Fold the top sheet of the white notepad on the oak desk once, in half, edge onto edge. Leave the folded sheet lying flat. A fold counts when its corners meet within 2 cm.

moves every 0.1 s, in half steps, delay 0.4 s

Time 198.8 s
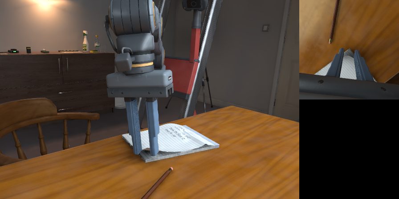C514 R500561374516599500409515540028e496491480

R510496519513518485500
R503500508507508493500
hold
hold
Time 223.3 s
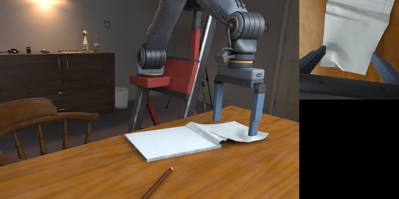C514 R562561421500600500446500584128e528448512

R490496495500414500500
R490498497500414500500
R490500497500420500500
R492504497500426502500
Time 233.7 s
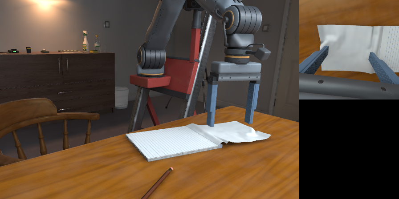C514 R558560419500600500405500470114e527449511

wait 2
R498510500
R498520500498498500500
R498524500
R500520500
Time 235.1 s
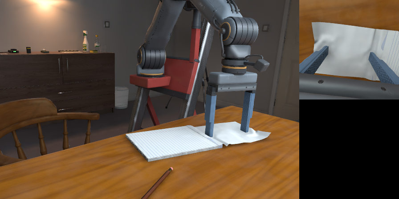C514 R557567418500600499407500464114e527450509

hold
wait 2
R500504500500500498490
R500504500500500500490
R500502500500500500503
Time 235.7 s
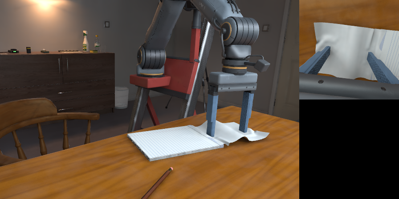C514 R557567418499600500407500464104e527450509

hold
R498504500500500500492
R496502500500500500490
R492502497500500500490
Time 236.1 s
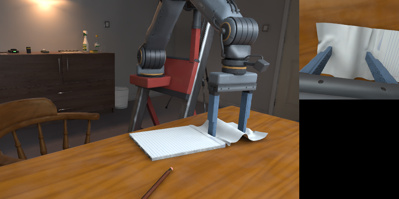C514 R557567418500600500407500464094e527450509

R490502497500500500490
R490502497500500500490
R490502497500500500490
R490502497500500500490
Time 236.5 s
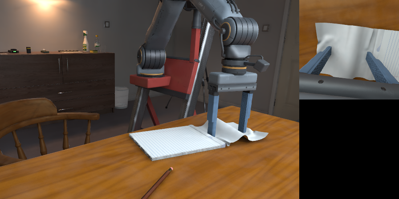C514 R557567418500600500407500464097e527450509

R492502497500500500495
R492502497
R492502497
hold
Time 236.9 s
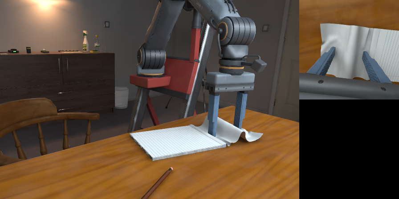C514 R555567417500600500407500464074e526451508

hold
hold
R498504500500500500493
hold
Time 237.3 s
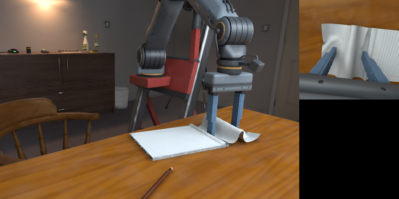C514 R554567417500600500407500464071e525451508

hold
R498504500500500500504
hold
hold
R500504500500500500493
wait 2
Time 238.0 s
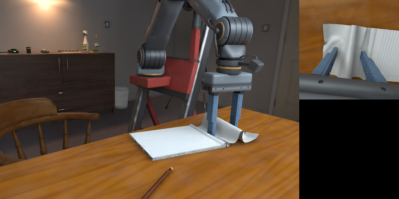C514 R553567417500600500407500464064e525451508

hold
R500504502500500500492
hold
hold
hold
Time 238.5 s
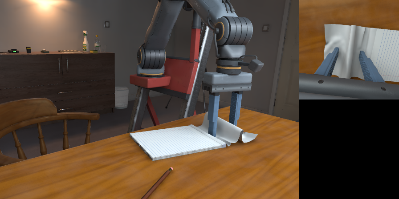C514 R553567417500600500407500464057e525451508

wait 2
R498498500500500500495
R496492500500500500490
R496488498500500500490
R494486498500500500490
R494484498500500500490
R494482498500500500490
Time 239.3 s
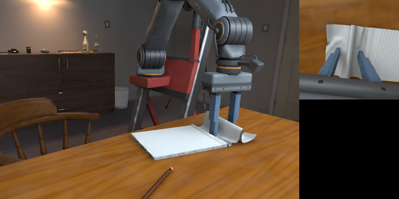C514 R553566417500600500407500464049e525450508

R492484497500500500490
R490486497500500500490
R490488497500500500490
R492488497500500500491
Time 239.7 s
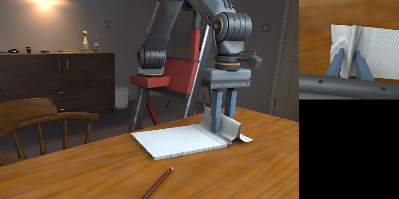C514 R552563416500600500407500464028e524449509

R494492498500500500495
hold
hold
hold
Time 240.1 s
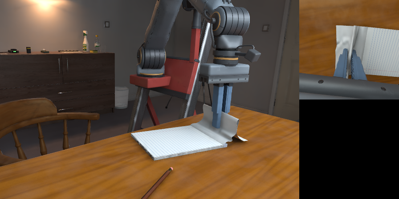C514 R550560415500600500407500464009e523449510

hold
hold
R494490498505498492500
R485478493507498485500
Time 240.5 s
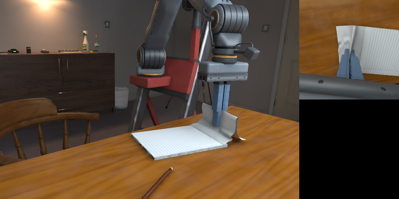C514 R549560415500600500407500464002e523449510

R475476490512498479500
R475480490514498473500
R469486485515496467500
R465490485513496465500
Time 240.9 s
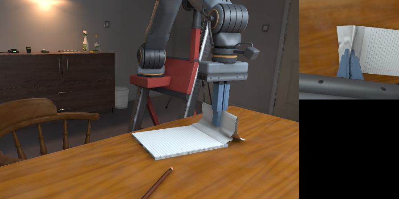C514 R549559415502600501407502463002e522449509

R463502485515498465500
R467506485515498467500
R471514488515498467500
R475514490513498467500
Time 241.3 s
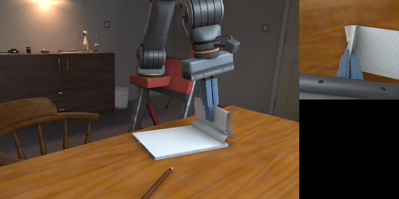C514 R542554412525596512412528463002e511454502

R481516492513498467500
R486514495512498471500
R490514495512498475500
R494508498510500481500
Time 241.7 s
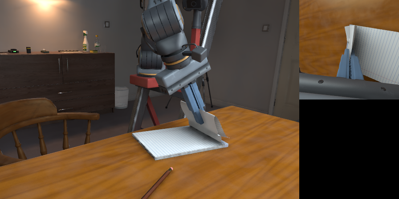C514 R535556409548585523422553466002e501466493

R498504500505500488500
hold
hold
hold
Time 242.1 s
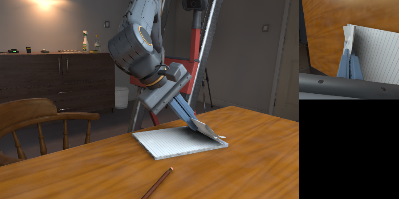C514 R533558408563572530435569470002e495475487

R500500500500500500516
hold
hold
hold
hold
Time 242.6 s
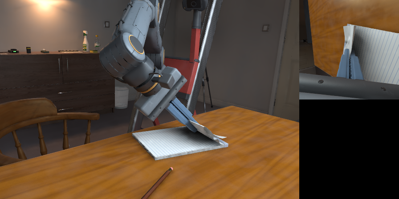C514 R532559408566568531438573471002e494478485

hold
R494500498500502500504
R483498493500502498500
R471498488500502498503
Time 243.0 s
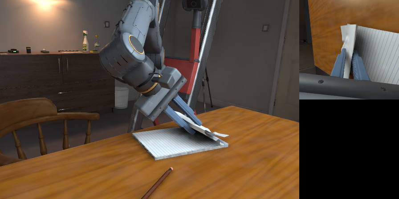C514 R532559408566568531438573471018e494478485

R463500483
R457498482
R455500480
R457496480500500502505
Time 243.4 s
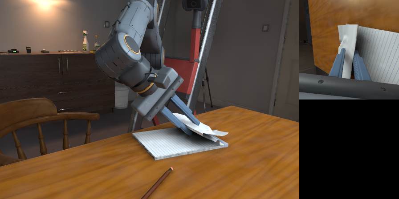C514 R529559406567567531439574472025e492480485

R459494483498500506500
R465488485495500510506
R475482488493500515500
R485484493493500515500
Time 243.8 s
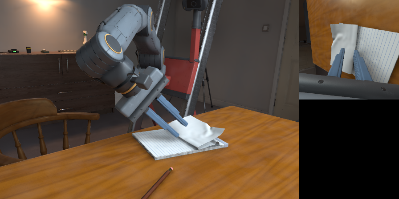C514 R519559402567568530438574472030e487488482

R494490498
hold
hold
hold
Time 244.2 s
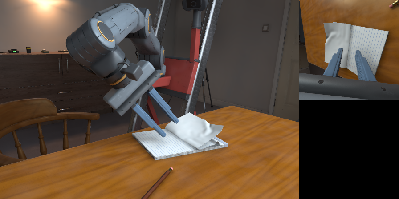C514 R514556399561574527432567469036e487488482

R504494500509514515494
R506490502516532529488
R512490505519548540500
R512496505520558544485
R518498505518564546500
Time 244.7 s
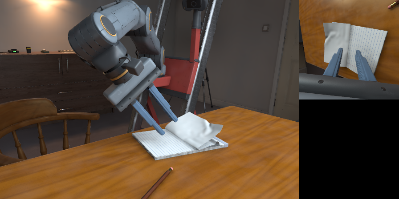C514 R513555399560576527431565469036e487486483

R515502507514568545500
R517504509508570543500
R517510507505572541500
R515512507501570538500
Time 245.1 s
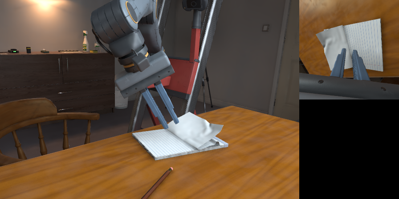C514 R515554400545587521411545504018e493473488

R512514505499566534497
R510516505496560528500
R508520503494550522500
R506520502495532516500
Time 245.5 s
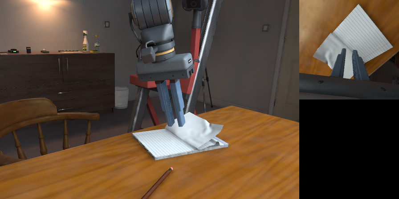C514 R519555401523597510417514554018e503460497

R502520502497516508500
R500520502
R500518500500502500504
R502514500
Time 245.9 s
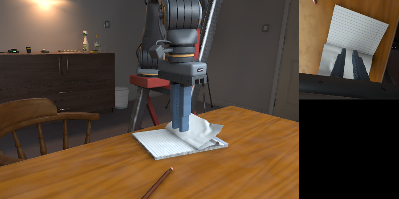C514 R521559402503600502448500585015e510455501

R502510500
R500506502
hold
R500502500
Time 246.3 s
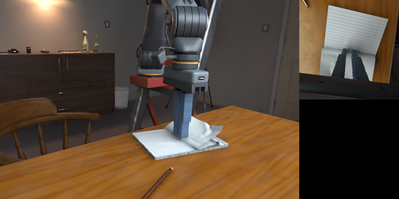C514 R522563403500600500454500589015e511455501

hold
hold
hold
R500502500498500500505
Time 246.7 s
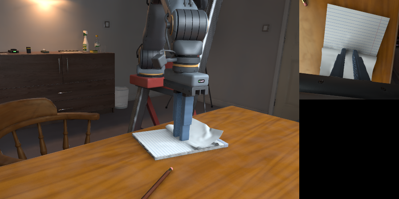C514 R522565403500600500454500589019e511456501

R500504500498500500523
hold
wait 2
R500506502500500500520
hold
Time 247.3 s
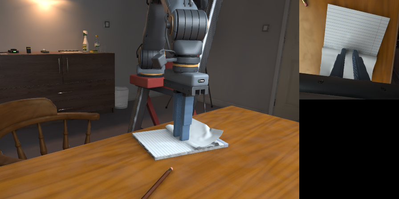C514 R522565403500600500454500589024e511455501

hold
hold
R498506502500500500521
hold
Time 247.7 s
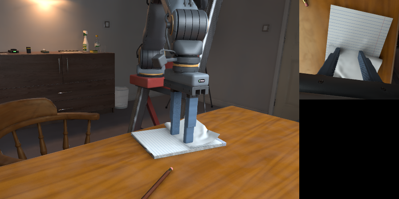C514 R522565403500600500454500589060e511455501

hold
hold
R500504500500500500521
hold
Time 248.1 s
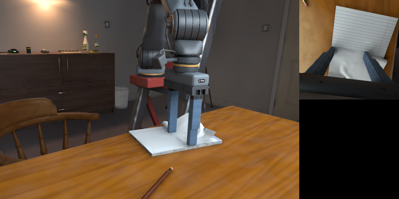C514 R522565403500600500454500589081e511455501

hold
hold
R500504502498500500516
hold
hold
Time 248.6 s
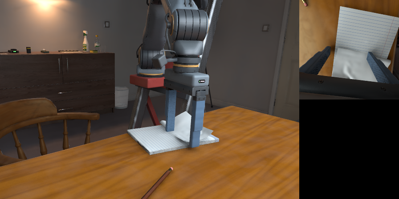C514 R522565403500600500454499589102e511456500

hold
R498504500500500500510
hold
hold
hold
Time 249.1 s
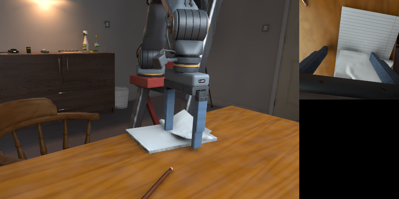C514 R522565403500600500454500589118e511456501

R499504494
R497506486
R494506475
R493504469
R491504465
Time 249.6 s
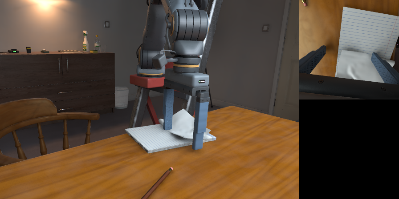C514 R522565403500600501454499589127e511456500

R489504463
R489504465
R491504469
R490504475
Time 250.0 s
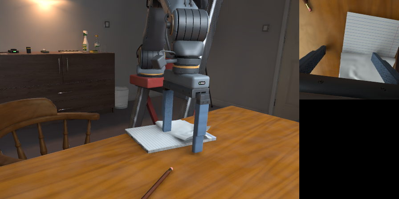C514 R521565398499600502455498589128e511462496

R492502481
R493496489
R496484496
R498464502
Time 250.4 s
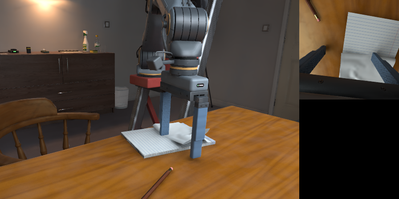C514 R519565392499600501455498589128e510467492

R498454506
R498468506
hold
hold
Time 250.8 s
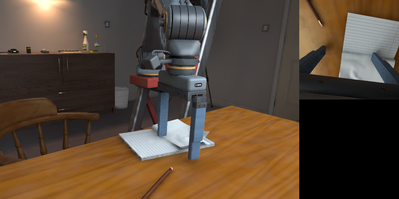C514 R517564389500600501454499589128e510468491

hold
R491500517500500500460
R483502537498502500460
R476502550498502498460
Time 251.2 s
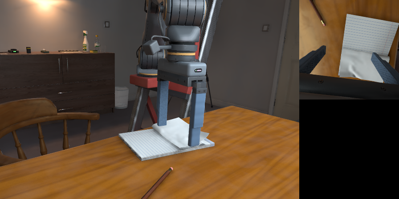C514 R517557390500600500454500589128e509465493

R473504558
R475506556502500500500
R480510551502500502460
R485516537502500500460
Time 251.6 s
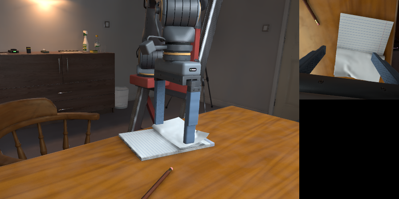C514 R515558395500600499455501589128e508460496

R490516521500500500460
R495520510500500500460
R498520502
R498520500
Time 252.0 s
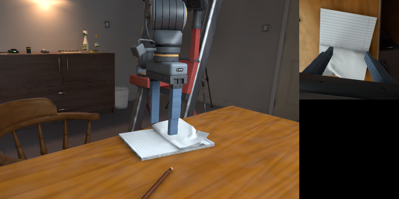C514 R510560407500600499455501589088e506450505

R498516500
R498510500500500500490
R500506500500500500490
R500496500500500500490
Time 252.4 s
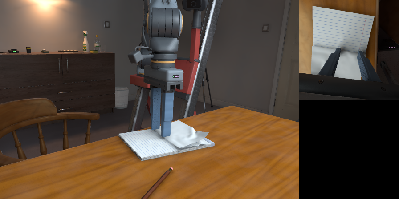C514 R508564409500600499455501589048e505450506

R498486504500500500490
R492478519498500500490
R487478535498500500488
R485492531
